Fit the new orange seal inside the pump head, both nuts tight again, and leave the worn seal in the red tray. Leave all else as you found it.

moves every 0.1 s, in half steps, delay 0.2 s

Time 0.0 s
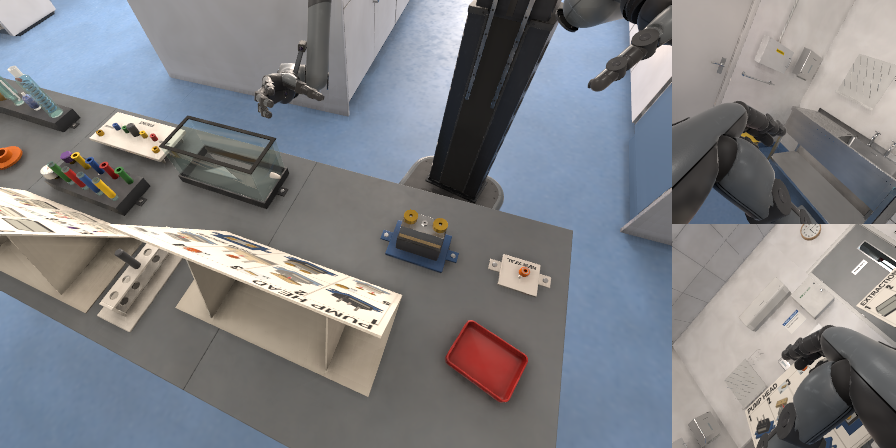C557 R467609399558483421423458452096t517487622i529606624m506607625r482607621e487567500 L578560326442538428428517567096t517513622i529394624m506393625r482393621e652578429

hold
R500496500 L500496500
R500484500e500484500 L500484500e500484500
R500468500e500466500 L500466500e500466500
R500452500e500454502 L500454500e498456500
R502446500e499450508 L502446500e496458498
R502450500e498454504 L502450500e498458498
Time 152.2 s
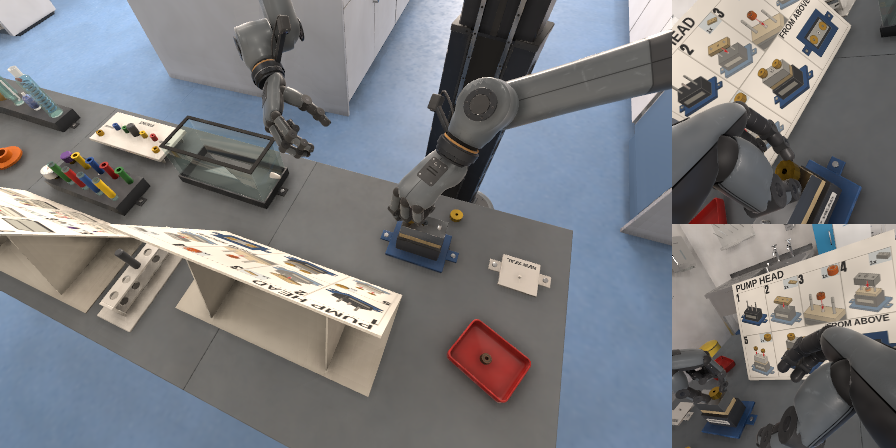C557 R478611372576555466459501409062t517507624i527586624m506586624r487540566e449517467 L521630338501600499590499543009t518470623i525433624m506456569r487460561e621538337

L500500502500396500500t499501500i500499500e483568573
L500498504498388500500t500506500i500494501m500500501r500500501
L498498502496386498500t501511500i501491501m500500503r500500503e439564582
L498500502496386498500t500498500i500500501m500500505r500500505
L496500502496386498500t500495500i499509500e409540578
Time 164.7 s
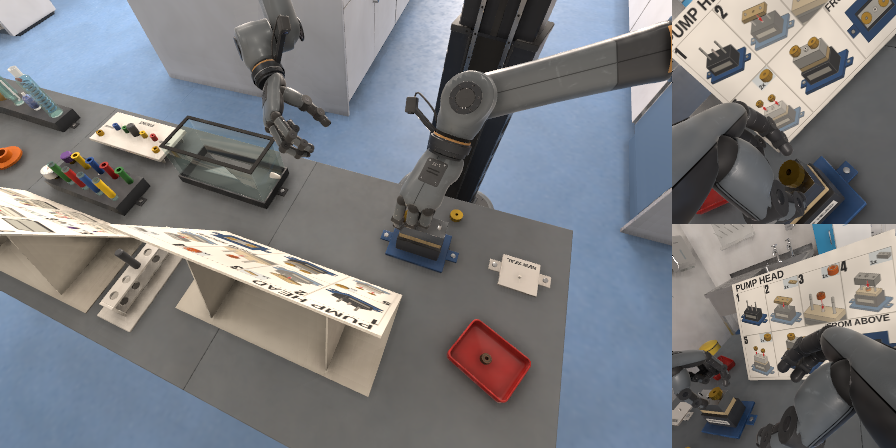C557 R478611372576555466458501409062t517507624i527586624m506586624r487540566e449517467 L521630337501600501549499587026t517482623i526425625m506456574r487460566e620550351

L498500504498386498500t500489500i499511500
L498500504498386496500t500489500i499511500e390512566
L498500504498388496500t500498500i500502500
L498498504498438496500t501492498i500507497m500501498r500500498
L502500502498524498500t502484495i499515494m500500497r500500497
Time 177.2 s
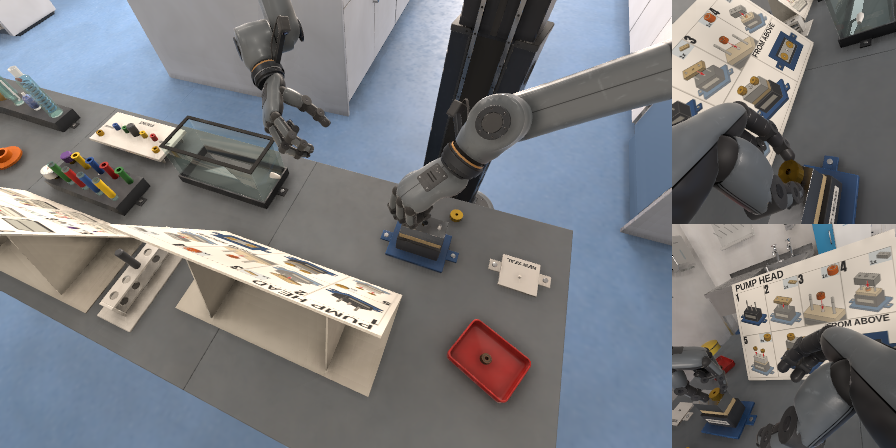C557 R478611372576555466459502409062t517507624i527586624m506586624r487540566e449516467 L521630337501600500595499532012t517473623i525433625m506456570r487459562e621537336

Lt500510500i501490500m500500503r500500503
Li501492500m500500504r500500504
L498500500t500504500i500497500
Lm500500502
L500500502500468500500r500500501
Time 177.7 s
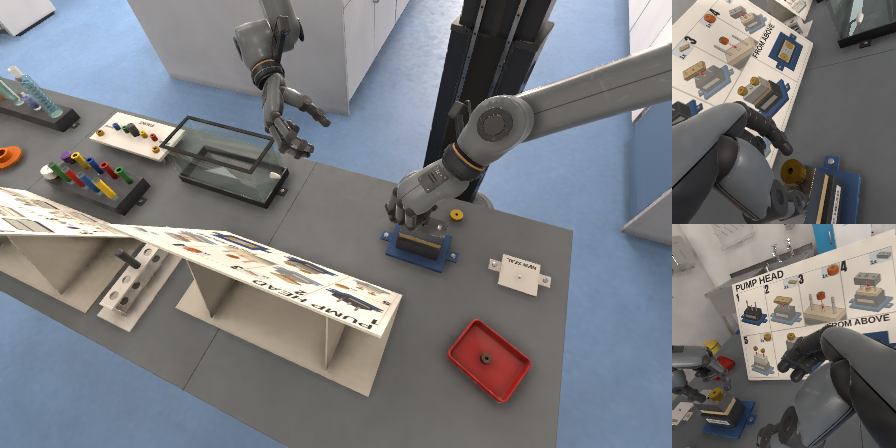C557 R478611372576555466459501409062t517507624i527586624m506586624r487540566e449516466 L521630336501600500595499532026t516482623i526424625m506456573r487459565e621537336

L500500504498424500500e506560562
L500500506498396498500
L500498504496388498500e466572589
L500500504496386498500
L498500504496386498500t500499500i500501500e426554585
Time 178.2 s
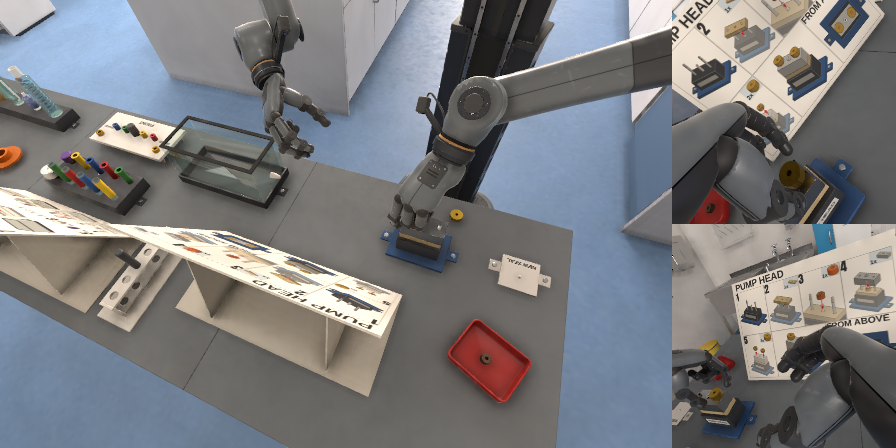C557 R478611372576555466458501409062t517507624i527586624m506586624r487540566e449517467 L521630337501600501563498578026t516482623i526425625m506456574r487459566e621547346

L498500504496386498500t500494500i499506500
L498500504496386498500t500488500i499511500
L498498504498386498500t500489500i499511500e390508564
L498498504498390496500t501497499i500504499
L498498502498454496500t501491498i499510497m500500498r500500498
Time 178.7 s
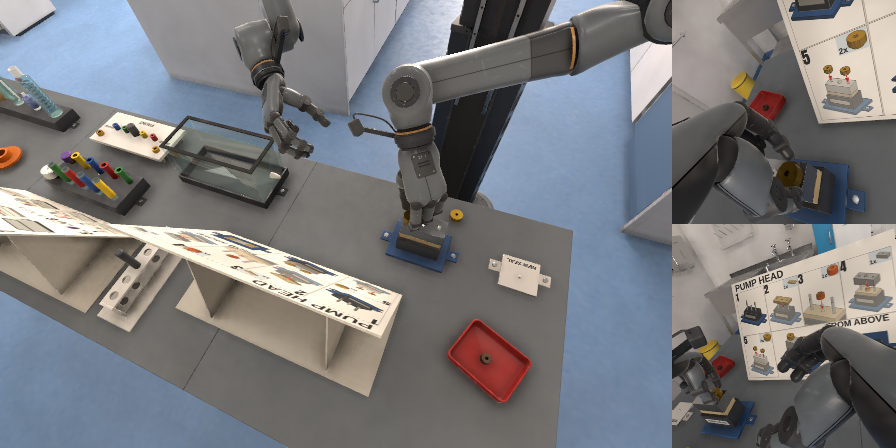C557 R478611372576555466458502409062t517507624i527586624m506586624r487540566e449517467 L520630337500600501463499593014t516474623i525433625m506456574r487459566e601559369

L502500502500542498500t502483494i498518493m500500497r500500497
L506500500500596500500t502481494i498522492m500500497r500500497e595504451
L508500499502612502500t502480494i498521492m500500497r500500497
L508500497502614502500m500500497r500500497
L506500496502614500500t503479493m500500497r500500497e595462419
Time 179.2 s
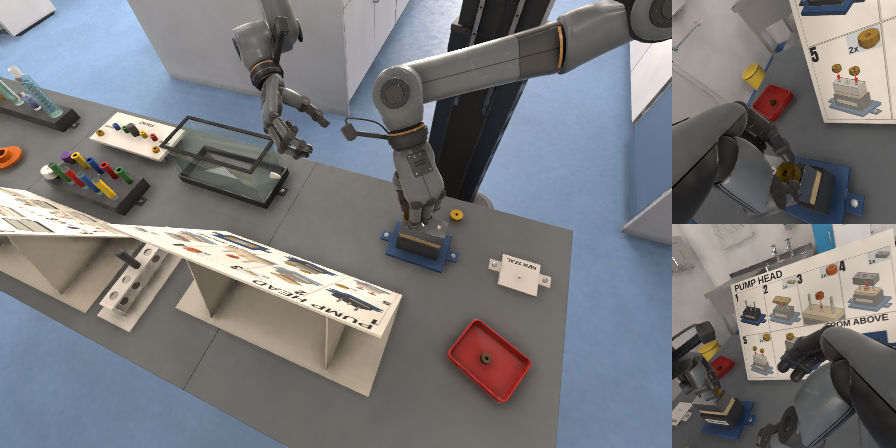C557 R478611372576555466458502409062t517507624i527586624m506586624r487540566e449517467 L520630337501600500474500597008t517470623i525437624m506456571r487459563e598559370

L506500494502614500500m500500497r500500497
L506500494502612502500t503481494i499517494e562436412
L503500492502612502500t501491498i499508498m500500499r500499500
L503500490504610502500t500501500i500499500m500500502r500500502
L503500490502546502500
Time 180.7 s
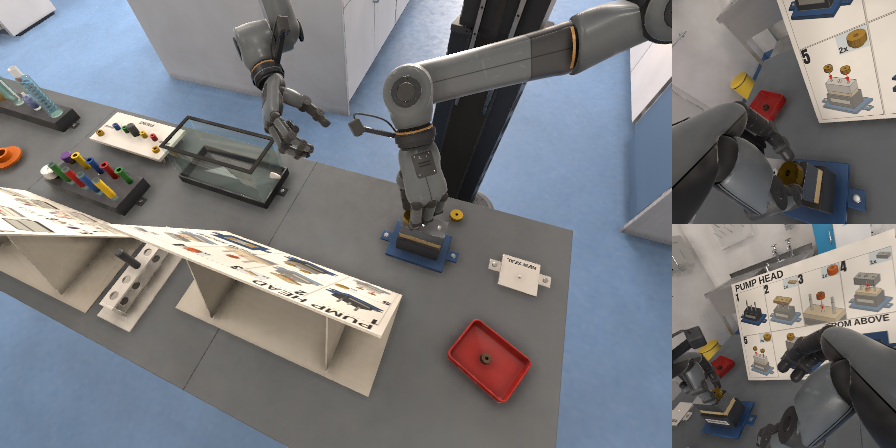C557 R478611372576555466458502409062t517507624i527586624m506586624r487540566e449517467 L520630337501600501464499593013t517474624i525434625m506456575r487459567e601560369

L500498502500542498500t500499500i500502500
L506500498502596500500t501492498i499512497m500500498r500500498
L508502497502610502500t502483494i499520493m500500497r500500497
L504500498502614502500t502479492i498522491m500500497r500500497
L504500498502614500500t501478492i498520492m500500497r500500497e591460422
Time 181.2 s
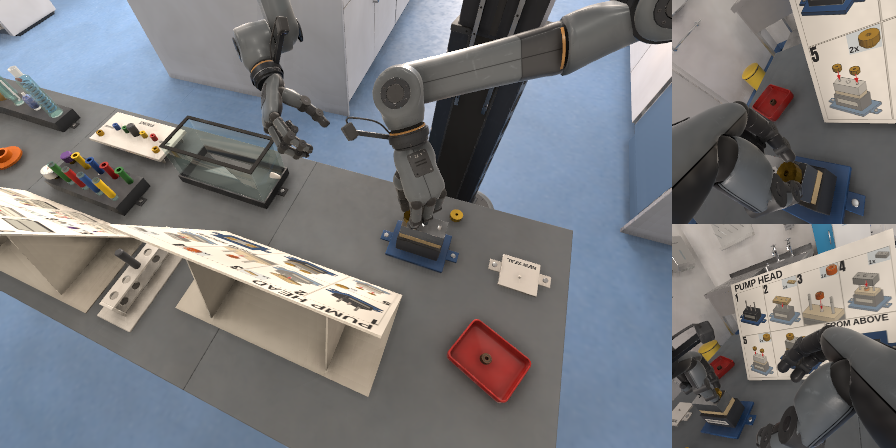C557 R478611372576555466458501409062t517507624i527586624m506586624r487540566e449517467 L520630337501600500484500599009t518471623i525436625m506456573r487459565e603558365

L504500496502614500500t501477492i498521492m500500497r500500497
L504500494502612502500t502480494i498519493e562436412
L503498492504612502500t502491498i499508498m500501500r500500501
L503498490504612502500t502500500i500499500m500500502e516420411
L503498488502580502500t501501500i500499500e500436436
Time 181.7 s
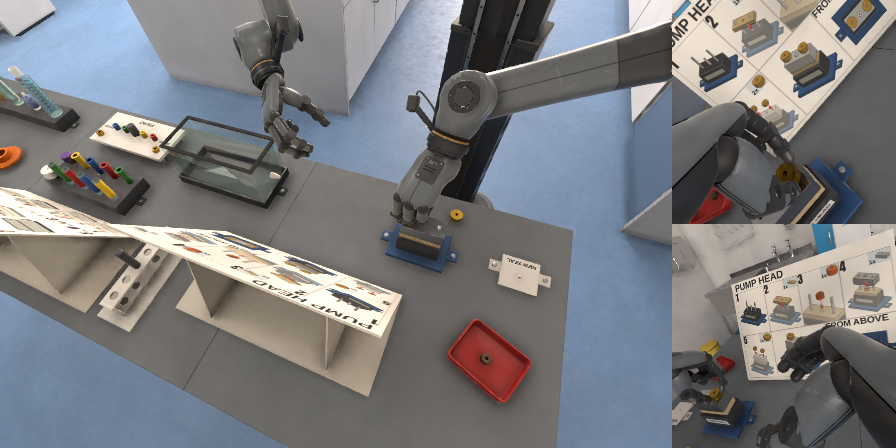C557 R478611373576555466458501409062t517507624i527586624m506586624r487540566e449517467 L520630338502600500578499563008t516471623i525437624m506456570r487459561e621545344

L501498490502534502500t500501500i500499500e498468470
Lt499501499i500499499
Lt499503499i500497499
Lt500509500i501491500m500500502r500500502
Lr500500503
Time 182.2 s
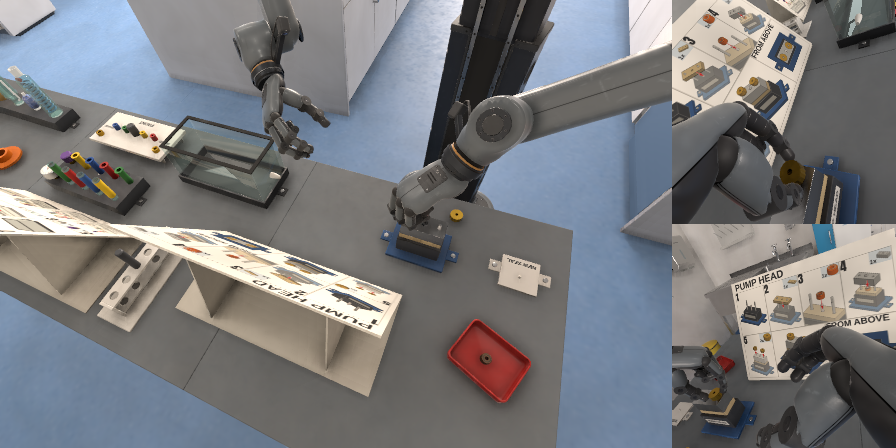C557 R478611372576555466459502409062t517507624i527586624m506586624r487540566e449517467 L521630337501600500595499532013t517474623i525433624m506456572r487459563e621536336

Lm500500502
L498502500500496500500i500499500r500500502
L500502502498482502500m500500501
L502504502498462502500m500500501
L502502504498438500500
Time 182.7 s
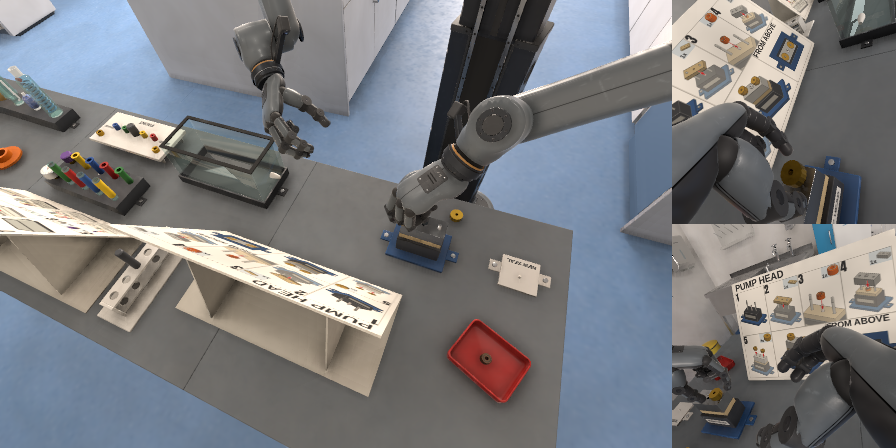C557 R478611372576555466458502409062t517507624i527586624m506586624r487540566e449517467 L521630336501600500593499537026t517483623i526425625m506456574r487459566e622538337

L502500504500418500500e490556565
L500500504498410500500
L498500502498410500500t500496500i500503500
L498500504498410498500t500490500i499509500e447548570
L500500504498418498500t500489500i499511500
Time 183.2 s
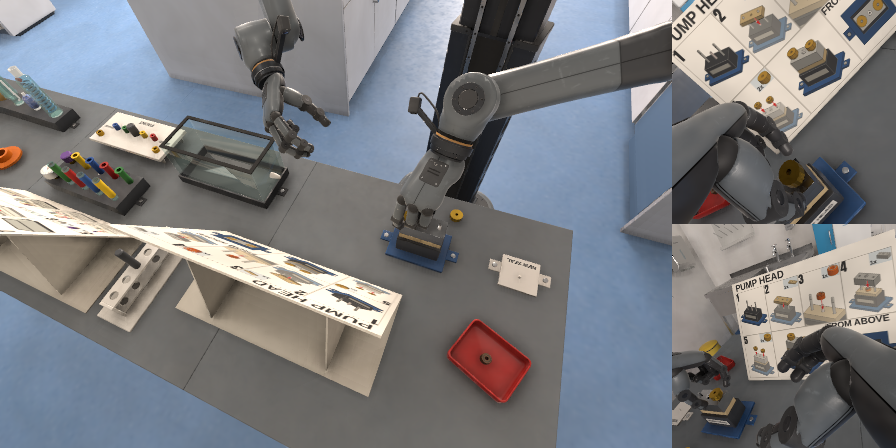C557 R478611372576555466458501409062t517507624i527586624m506586624r487540566e449516467 L521630337499600501546500589025t517482623i526426625m506456575r487459567e618552355

L500500504498438498500t500499500i500501500
L500500502498468498500t501493499i500507498m500500499r500500499
L500500500500500498500t502485496i499514495m500500497r500500497
L500500498500532500500t502479494i498521493
L502500498500564500500t501486496i499514496m500500497r500500497e547474449
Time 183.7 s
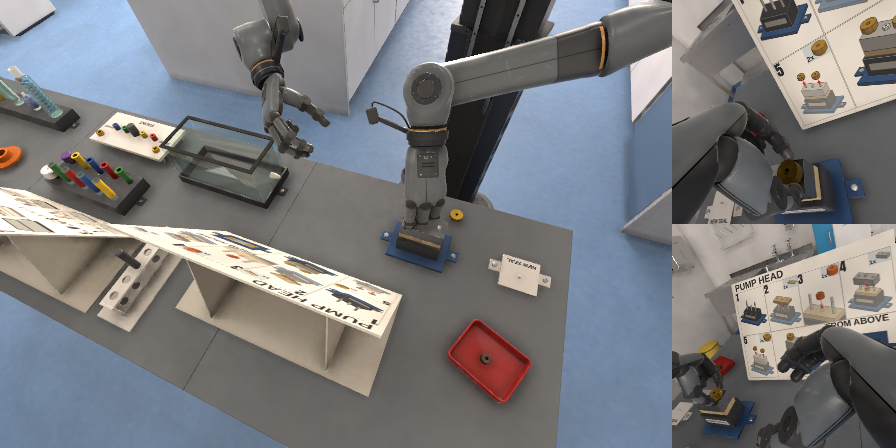C557 R478611372576555466458501409062t517507624i527586624m506586624r487540566e449516467 L520630337500600500505500600010t517471623i525435624m506456573r487459565e609558364

L502500496500584502500m500500497r500500497
L502500496500590502500t502484495i499515495m500500497r500500497e551452426
L502500494500590500500t503481494i499517494m500500497r500500497
L502500494502590500500t502480494i498519493m500500497r500500497
L502500494502582500500t501488496i499511496m500500499r500500499e509438431
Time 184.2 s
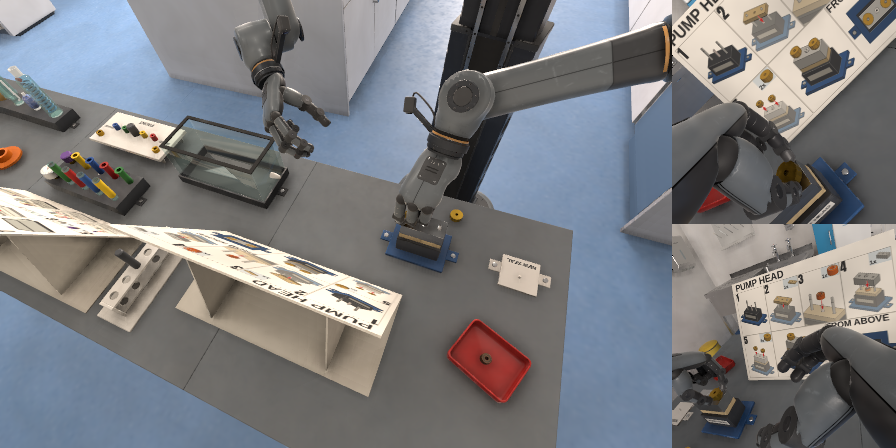C557 R478611372576555466458501409062t517507624i527586624m506586624r487540566e449517467 L520630337500600499563501578009t517471623i525436624m506456569r487459561e619551352

L502500494502562502500t499498499i500502499m500500501r500500501
L501500492502534502500t499501500i500499500m500500502r500500502
L502498494500506500500t498501500i500499500
L502498500500480500500t499501500i500498500
L500500504500458500500t499501500i500498500
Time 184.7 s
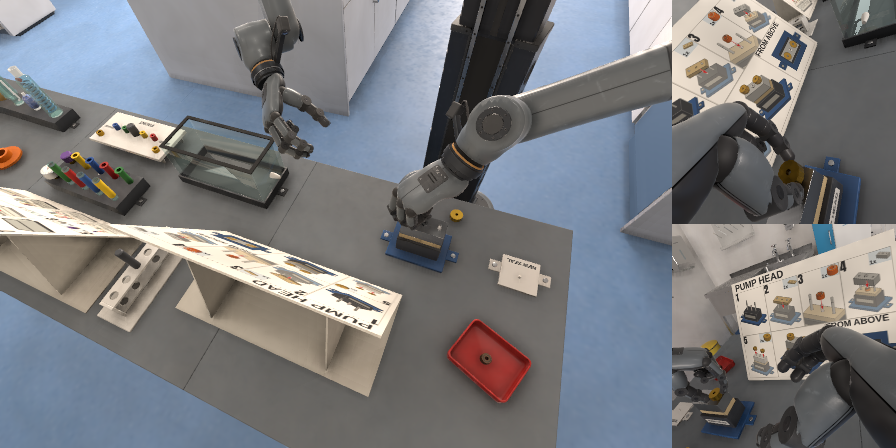C557 R478611372576555466458502409062t517507624i527586624m506586624r487540566e449517467 L521631337500600500594500535012t518474623i525434624m506456569r487459561e622538338

L500500504500444500500t500507500i501492500m500500502r500500502
L500500504500438500500t500507500m500500504r500500504e491542549
L500500502500436500500t500496501i500502501m500500505r500500505
L498500502498436500500t500495501i499510501m500500504
L500500502498444498500t500494500i499510500
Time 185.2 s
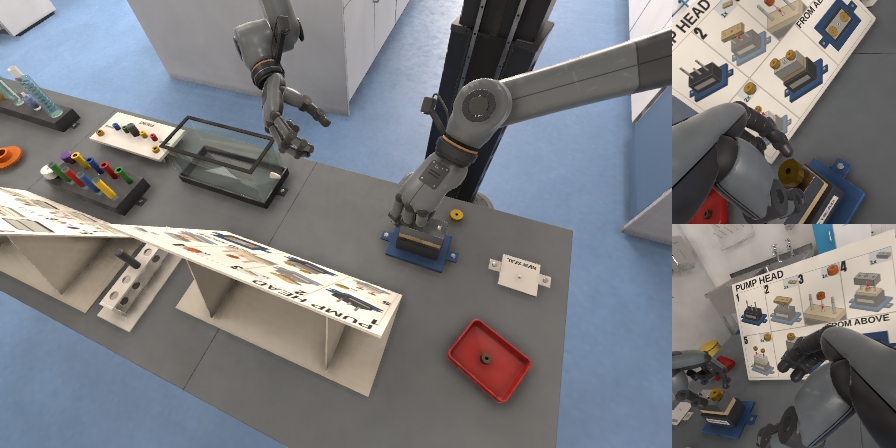C557 R478611372576555466459501409062t517507624i527586624m506586624r487540566e449517467 L521630337500600501570500572022t517480623i526427624m506456572r487459564e622546347

L500498502498460498500t500494500
L500500502498478500500t500493498i499507498m500500499
L500500500500500500500t502485496i499515495m500500497r500500497e498498494
L500500498500522500500t503478492i498523490e510486475
L502500498500544500500t503478493m500500497r500500497
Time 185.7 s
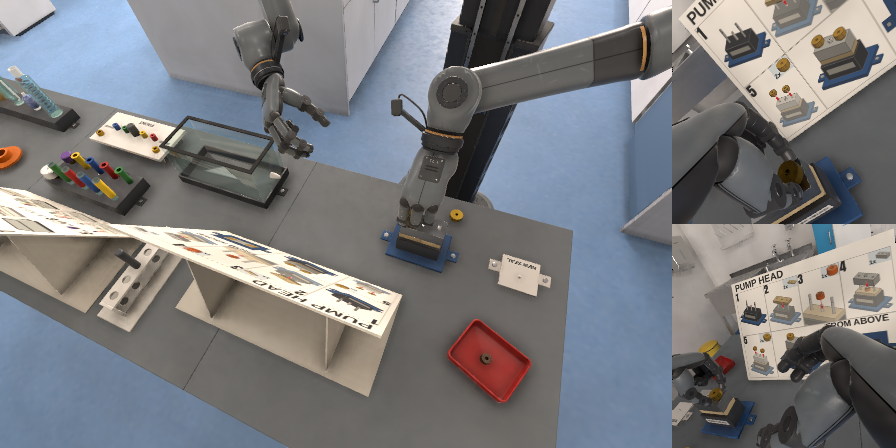C557 R478611372576555466458501409062t517507624i527586624m506586624r487540566e449517467 L521630337500600500539500592010t516472624i525435625m506456574r487459566e617554357

L502498498500558500500t503477493i498523491m500500497r500500497
L502498498500562500500i498522491m500500497
L500498498502564500500m500500497r500500497e514456447
L500498498502564500500
L500498498502558502500t501486496i499514495
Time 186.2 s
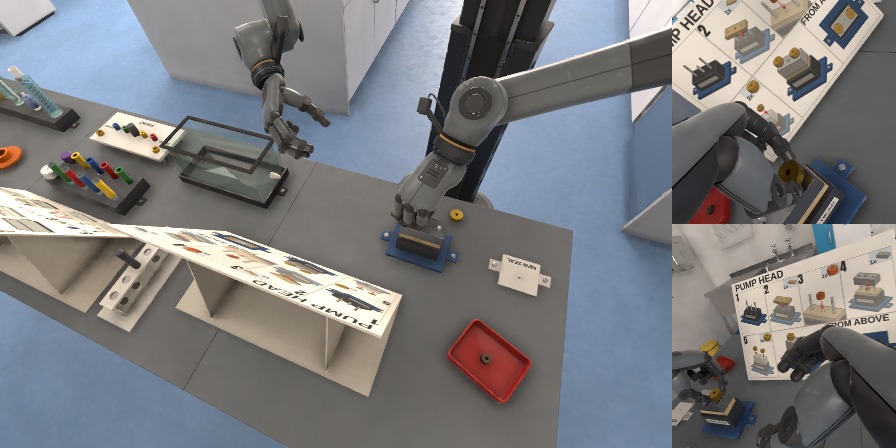C557 R478611372576555466458502409062t517507624i527586624m506586624r487540566e449517467 L521630337500600499575500566009t517472624i525436625m506456569r487459561e622548348

L500498500502544502500t500497499i500503499m500500501r500500501e495464460
L500498500500524502500t499500500i500499500r500500502
L502500500500500500500t498501500i500499500
L502500500500478500500t498501500i500499500
L500500502500458500500t499502500i500498500
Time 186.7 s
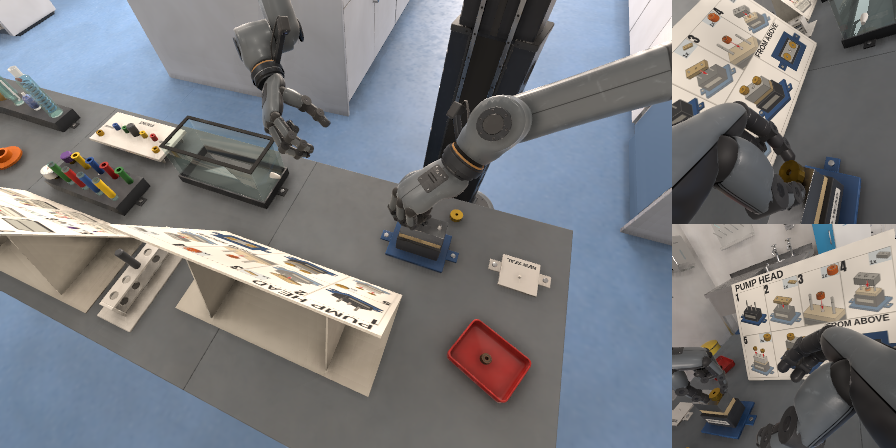C557 R478611372576555466458502409062t517507624i527586624m506586624r487540566e449517467 L521630337500600500594500535013t519474624i525434625m506456569r487459561e622539338

L500500502500444500500t500507500i501493500m500500502r500500502e499540544
L500500504500438500500t500508500i501491500m500500504r500500503
L500500502500438500500t500493500i500505500m500500506r500500505
L500500504498438498500t499493500i499507500m500500504
L500500502498444498500t500493500e471532544
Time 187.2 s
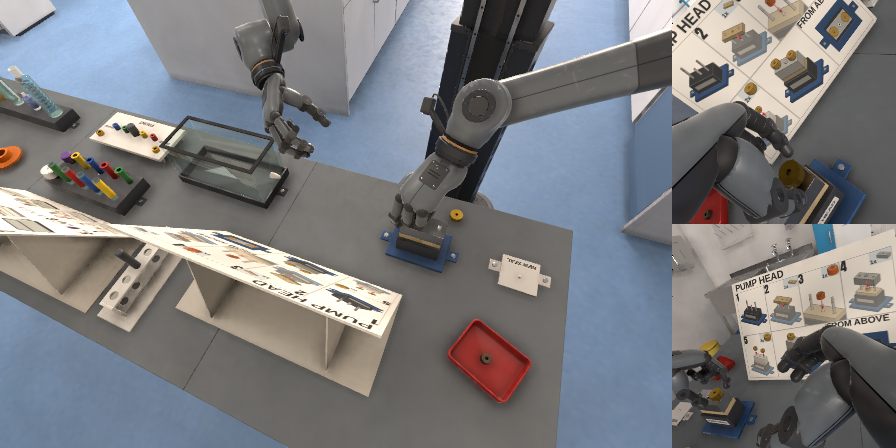C557 R478611372576555466458502409062t517507624i527586624m506586624r487540566e449517467 L521630337500600501569500572023t517480624i526426625m506456572r487459564e622547347

L500500502498458500500t500499500i500503500
L500500500498478500500t501492498i500508498m500500499r500500499
L500500502500500500500t502483495i499516495m500500497r500500497
L500500500500522500500t502476492i498522491
L500498498500544500500m500500497r500500497
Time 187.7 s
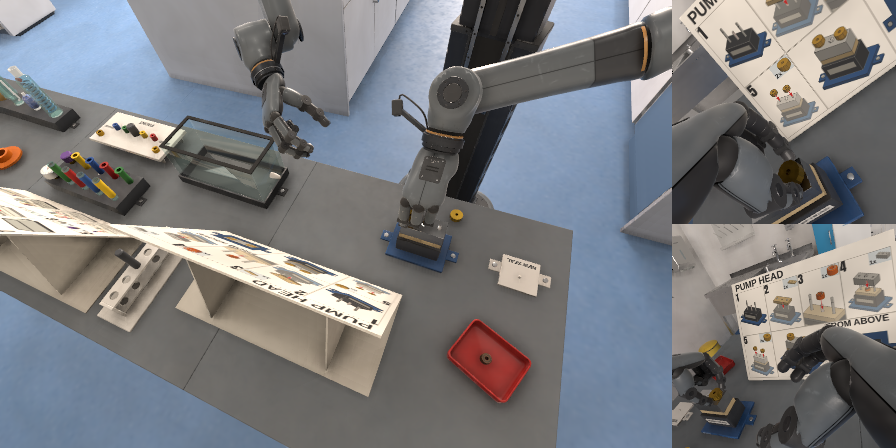C557 R478611372576555466458501409062t517507624i527586624m506586624r487540566e449517467 L521630337500600500540500592010t516472623i525435625m506456574r487459565e617554357

L500498498500558500500i498523491m500500497r500500497e523464450
L500498496500562500500t503477492m500500497r500500497
L502498494500564500500m500500497r500500497
L503500492502564500500
L505500490500558500500t500477492i498519492m500500497r500499497
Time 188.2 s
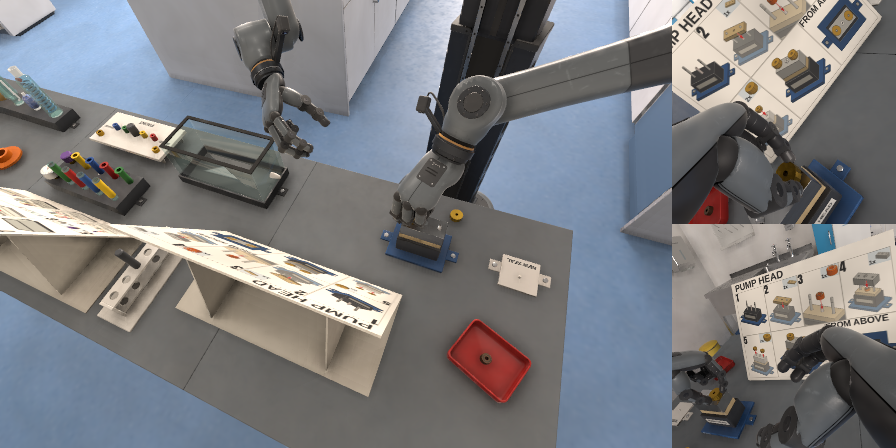C557 R478611372576555466458501409062t517507624i527586624m506586624r487540566e449516467 L520630338500600500579500561008t518471623i525438624m506456569r487459561e622546346

L505498486500542500500
L503498486500526500500m500500497r500499498
L503498482
hold
Lt498480493i499515494m500499499r500499499
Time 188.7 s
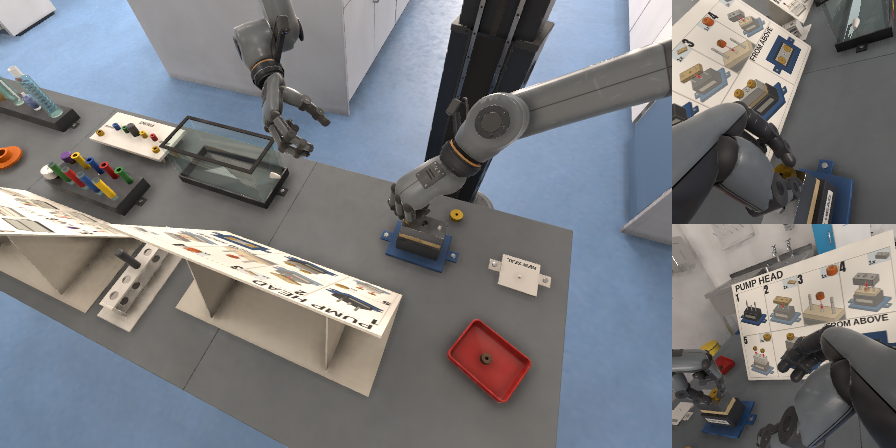C557 R478611373576555466458501409062t517507624i527586624m506586624r487540566e449517467 L520631339500600501595500532004t519468623i525441623m506456565r487458557e622539339

hold
Lt498488496i499509497
Lt500498499i500502499m500501500r500501501
Lt500501500i500499500m500501501
Lt500501500
Lt499501500i500499500
Lt499500499i500499499
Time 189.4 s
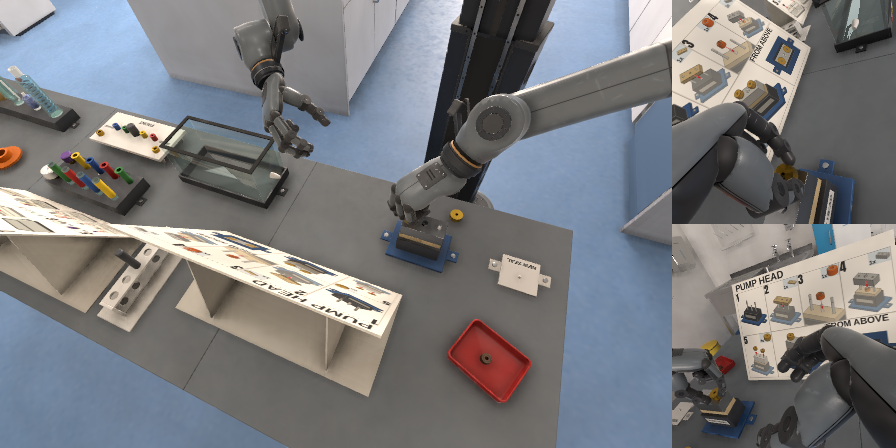C557 R478611373576555466458501409062t517507624i527586624m506586624r487540566e449516467 L520630339500600501595500532008t520471623i525439624m506456564r487458557e622539338

Lt498506500i501494500m500500503r500501502
Lt497510499i501488500m500500506r500501505
Lt497510500i501487501m500500506r500501505
Lt498505500i500494501m500500506r500500506
Lt499501500i500500501m500500504r500500504
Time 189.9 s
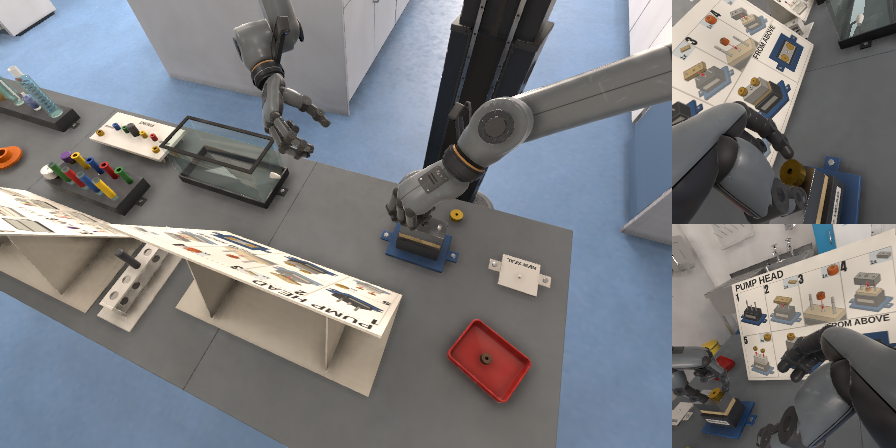C557 R478611372576555466459502409062t517507624i527586624m506586624r487540566e449516466 L521630336500600500595500532023t518481623i526427624m506456569r487459561e622538338

Lt500499500i500502500m500500503r500500503
hold
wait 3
L502500502
hold
L502500502
